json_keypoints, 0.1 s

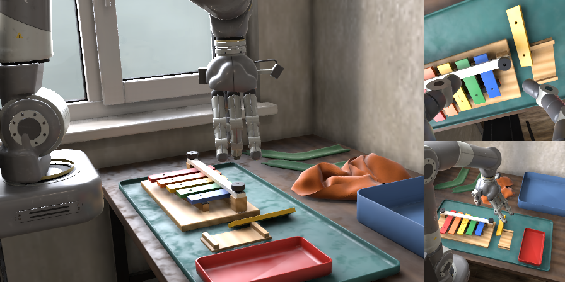R 431 -98 920, 0 0 -100, -33 -94 0, 84, tips 0 -58 176, 30 118 163, 0 50 178, -30 118 163. Camera 22 -1067 1197, 34 91 -25, 93 -36 -5
{"arm": {"points": [430.9, -98.3, 1040.5, 448.1, -48.7, 920.6, 413.6, -147.1, 920.3], "thumb": [0.0, -58.0, 175.9], "index": [30.3, 117.9, 162.9], "middle": [0.0, 49.6, 177.9], "ring": [-30.3, 117.9, 162.9]}}

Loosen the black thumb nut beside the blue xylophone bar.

{"arm": {"points": [430.9, -100.2, 1036.0, 454.0, -55.8, 916.2, 407.9, -143.9, 915.9], "thumb": [0.0, -56.4, 175.9], "index": [30.3, 124.3, 157.6], "middle": [0.0, 50.5, 177.6], "ring": [-30.3, 123.8, 157.5]}}
